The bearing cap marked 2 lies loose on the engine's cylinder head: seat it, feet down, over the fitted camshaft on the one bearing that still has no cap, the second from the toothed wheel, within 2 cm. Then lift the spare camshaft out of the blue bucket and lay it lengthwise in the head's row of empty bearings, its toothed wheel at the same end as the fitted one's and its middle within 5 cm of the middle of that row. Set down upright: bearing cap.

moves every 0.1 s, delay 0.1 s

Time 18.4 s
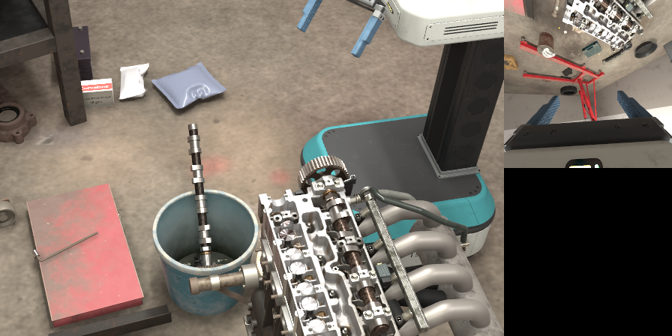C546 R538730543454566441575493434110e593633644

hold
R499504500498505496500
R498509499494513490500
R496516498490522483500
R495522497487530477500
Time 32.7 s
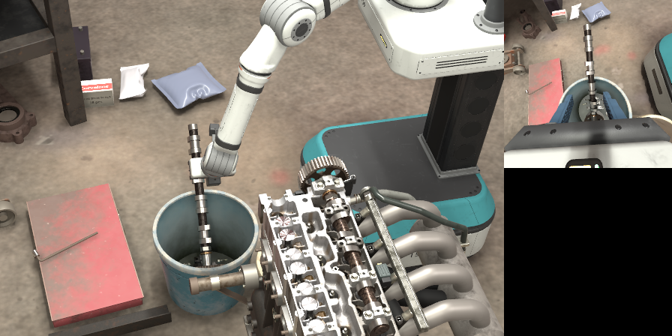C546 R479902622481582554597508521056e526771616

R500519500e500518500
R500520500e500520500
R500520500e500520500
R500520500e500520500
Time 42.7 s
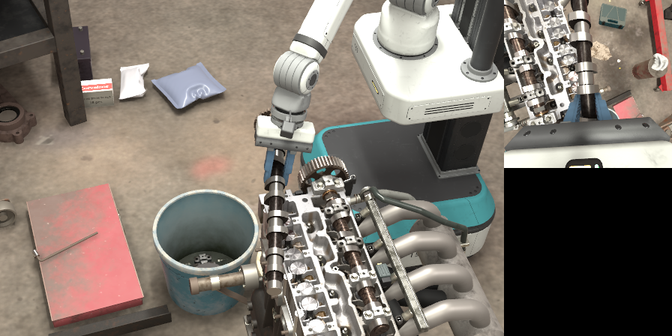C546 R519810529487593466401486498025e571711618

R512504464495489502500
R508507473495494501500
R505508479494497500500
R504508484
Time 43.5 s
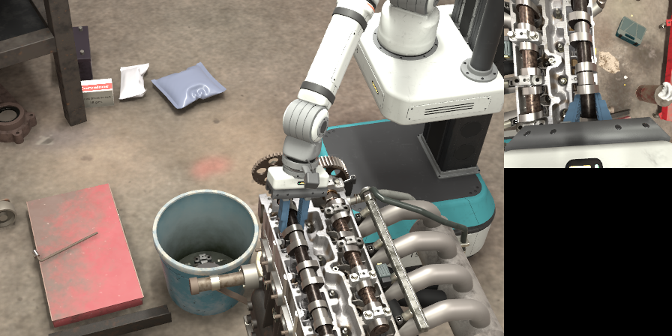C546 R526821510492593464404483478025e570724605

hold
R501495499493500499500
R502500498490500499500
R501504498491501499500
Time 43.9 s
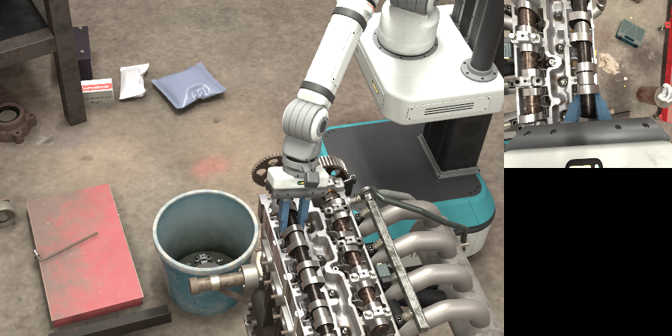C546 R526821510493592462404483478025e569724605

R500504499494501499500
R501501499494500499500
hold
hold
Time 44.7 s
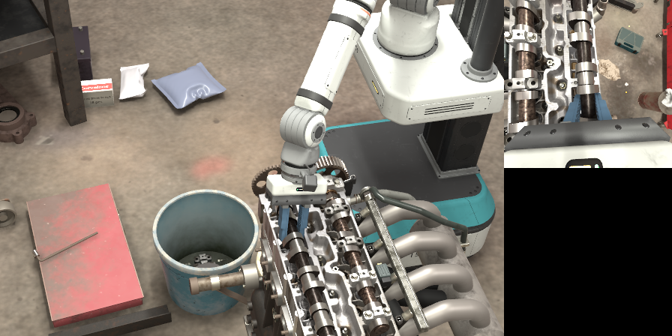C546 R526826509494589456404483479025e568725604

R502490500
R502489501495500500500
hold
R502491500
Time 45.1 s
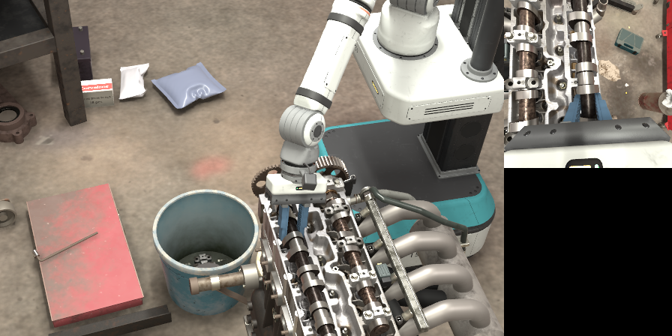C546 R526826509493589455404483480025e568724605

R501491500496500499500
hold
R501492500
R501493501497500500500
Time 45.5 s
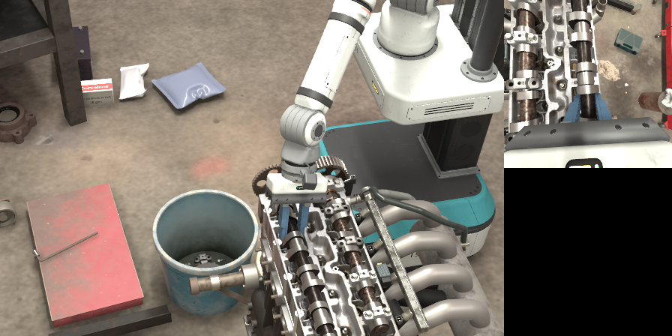C546 R526826509494589454404483480025e568724605

R500495501499500500500
R501496500500500500500
R502498499498499499500
R502498500497500499500
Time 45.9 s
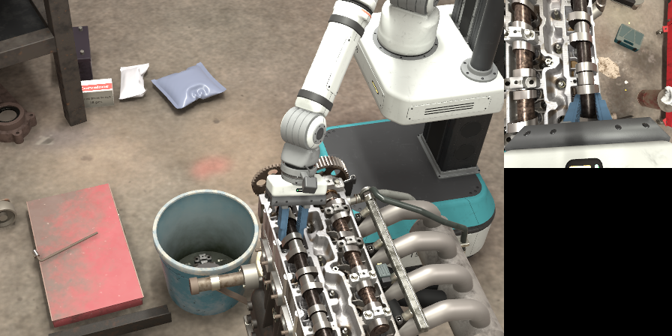C546 R526827509492591458404483479025e568726604

R501497501
R501496501
R501496500
hold
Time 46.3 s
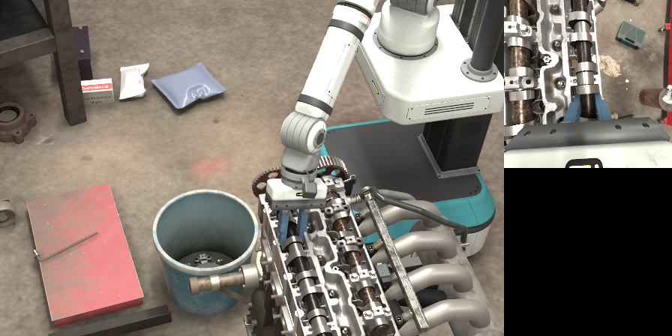C546 R526830509493591459404483479025e568727603

hold
R501493500496499499508
hold
hold
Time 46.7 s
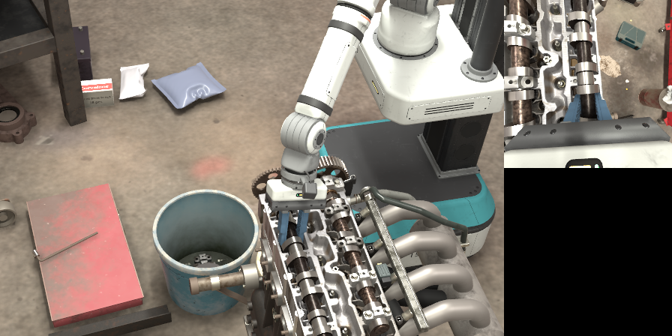C546 R526829509493591459404483478025e567727603

R500501500502501501515
R499501500503501501507
R498500500
R499491503
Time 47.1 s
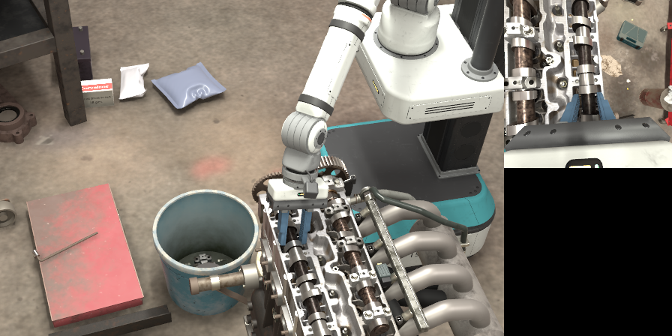C546 R527829509494591460403484479031e568727602

R501479507499500501540
R502471512500500501540
R504472515500500500540
R504468519500500500540
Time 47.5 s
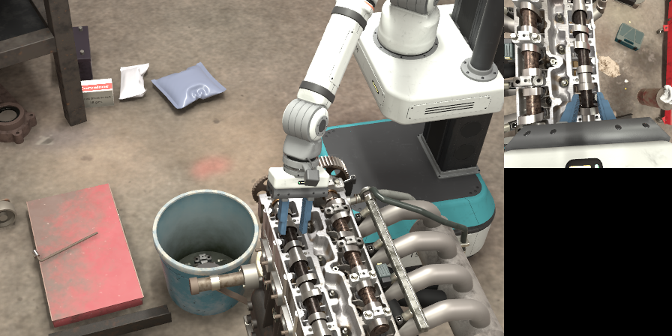C546 R527821511493591459404483479038e569722606

R503460524500500500540
R503457527501500500540
R503460526501500500540
R503468521501499500536
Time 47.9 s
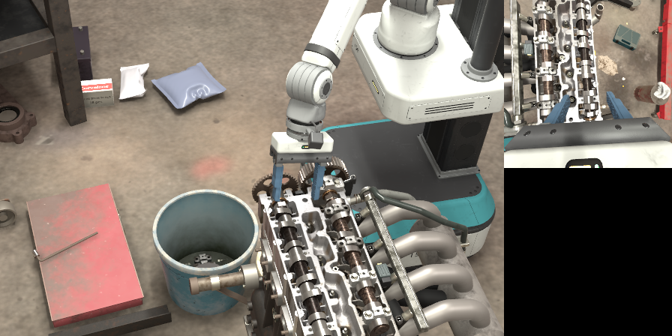C546 R528805521493591459404483480074e573711617

R501478515
R500490507
R500497502
hold
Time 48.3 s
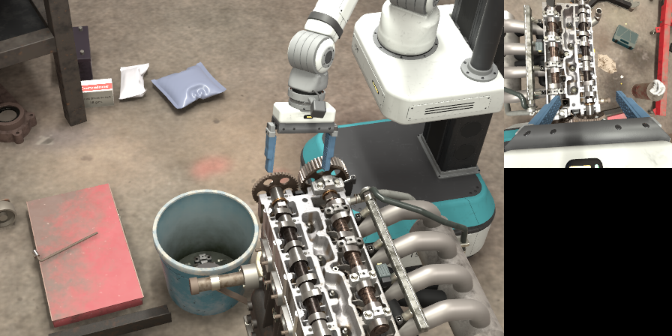C546 R528795527493591460404483479109e576705624

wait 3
R500500500
R500502500
hold
hold
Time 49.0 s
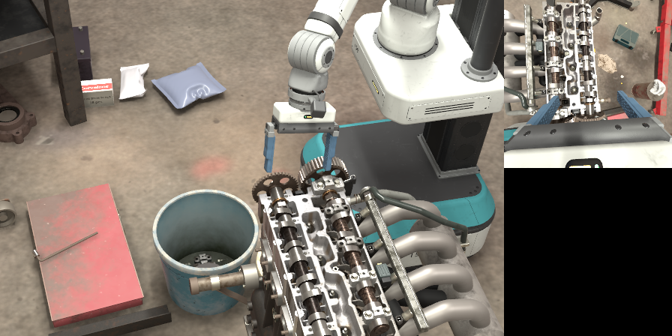C546 R528795527493591460404483479110e576705624

hold
hold
hold
hold
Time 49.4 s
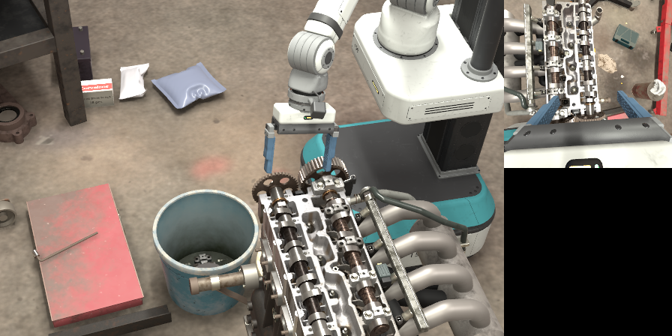C546 R528796527493591460404483479110e576705624

hold
hold
hold
hold
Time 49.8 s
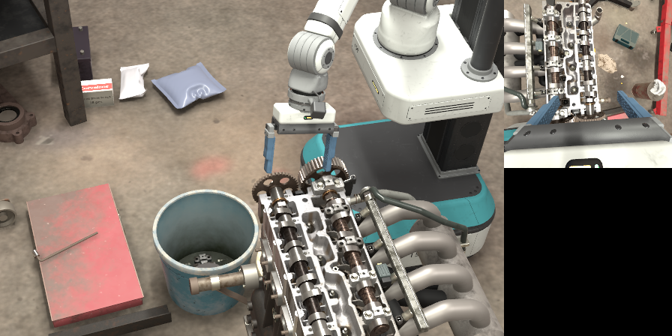C546 R528796527493591460404483479110e576705624

done
